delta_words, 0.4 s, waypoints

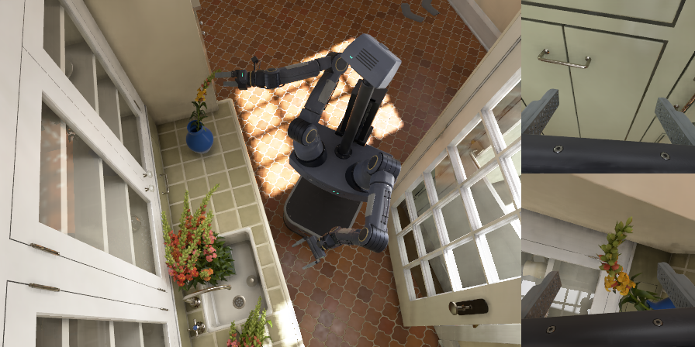R -219 1131 999, -99 12 10, 15 91 38, 110. L 124 1697 337, -83 42 -36, -40 0 92, 110. Camera 2443, -4 90 43, 100 4 0

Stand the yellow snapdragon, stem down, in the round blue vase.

R right 66 up 11 near 8 tipaway 0 L right 0
